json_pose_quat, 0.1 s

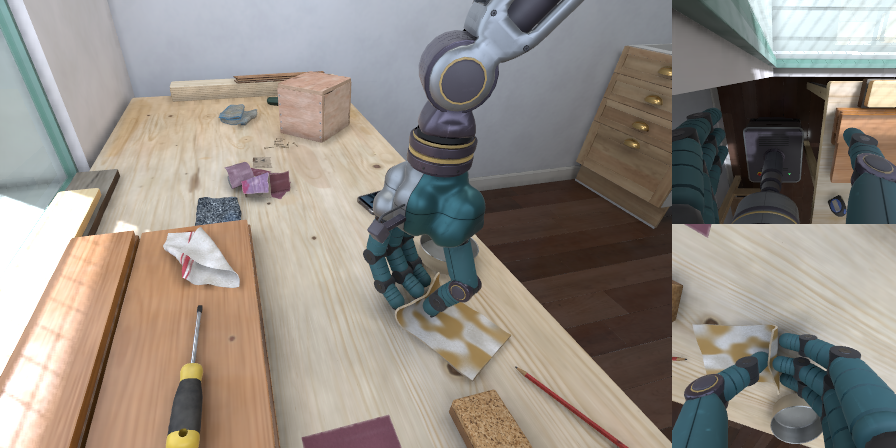R 67 -736 31, 0 -1 -100, 47 -88 0, 5, tips 0 -40 232, 37 5 229, 0 -6 220, -37 5 229. L 646 -91 237, 0 0 -100, 0 -100 0, 202, tips 0 120 232, 37 -117 234, 0 -117 234, -37 -117 234. Camera 317 -334 480, -22 -79 -58, -97 26 2
{"right": {"position": [0.067, -0.736, 0.031], "rotation": [0.003, 0.970, 0.242, -0.001], "gripper": 0.005, "thumb": [0.000, -0.040, 0.232], "index": [0.037, 0.005, 0.229], "middle": [0.000, -0.006, 0.220], "ring": [-0.037, 0.005, 0.229]}, "left": {"position": [0.646, -0.091, 0.237], "rotation": [0.001, -1.000, 0.000, 0.001], "gripper": 0.202, "thumb": [0.000, 0.120, 0.232], "index": [0.037, -0.117, 0.234], "middle": [0.000, -0.117, 0.234], "ring": [-0.037, -0.117, 0.234]}}

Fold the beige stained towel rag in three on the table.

{"right": {"position": [0.068, -0.737, 0.030], "rotation": [0.005, 0.970, 0.242, 0.000], "gripper": 0.000, "thumb": [0.000, -0.033, 0.233], "index": [0.037, 0.001, 0.227], "middle": [0.000, -0.009, 0.217], "ring": [-0.037, -0.001, 0.225]}, "left": {"position": [0.646, -0.092, 0.237], "rotation": [0.000, -1.000, 0.000, 0.000]}}
